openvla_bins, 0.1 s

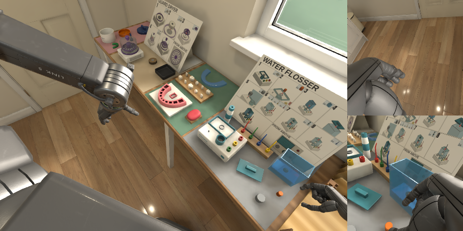R 411 254 536, -54 33 77, 35 -75 56, 23, tips 13 15 105, 13 66 106, 5 36 63, -9 33 56, -18 33 50. L -165 -5 548, 28 38 88, 96 -3 -29, 81, tips 13 10 103, 18 -89 104, 3 -89 105, -11 -90 102, -24 -88 86. Base. Camera 684, 0 -60 -80

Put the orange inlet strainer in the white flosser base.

130 134 134 128 128 128 53 128 139 126 128 119 127 128 128 128 128 129 127 127 128 127 128 128 128 128 128 128 255 128 128 128 128 128 128 128 128 128 128 128 128 128 128 128 128 128 128
